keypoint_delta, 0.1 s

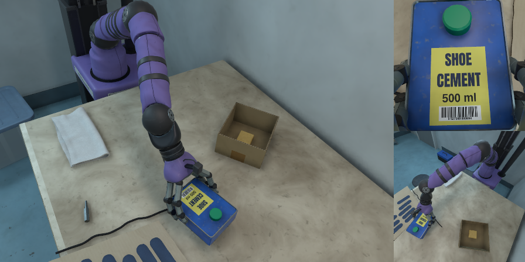R 54 727 455, 42 82 -38, -67 0 -74, 103, tips 18 -60 148, 18 59 147, -18 59 147, -18 -61 149. Camera 801, 6 71 70, 100 -8 0

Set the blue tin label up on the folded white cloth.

R476489523492499486510499509t500537498i500442490m500442490r500544501
